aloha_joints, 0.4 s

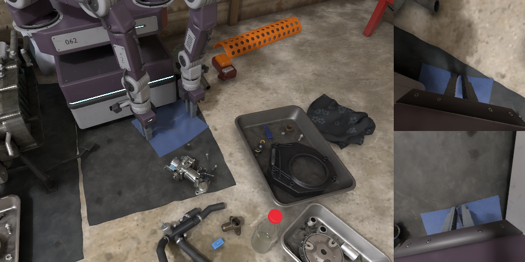R joints -40 78 97 4 5 -66, 323 31 17, 0 1 -100, -98 -20 0, 16. L joints 11 78 123 -1 -21 -88, 282 230 17, 0 0 -100, 98 21 0, 17. Torso joints 30. Camera 1009 -74 813, -60 27 -76, 41 91 0
[0.192, 1.369, 2.145, -0.009, -0.371, -1.545, 0.15, -0.690, 1.364, 1.695, 0.061, 0.080, -1.145, 0.14, 0.030]

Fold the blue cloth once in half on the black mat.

[0.202, 1.374, 2.141, -0.004, -0.367, -1.561, 0.03, -0.683, 1.364, 1.701, 0.076, 0.075, -1.165, 0.03, 0.030]
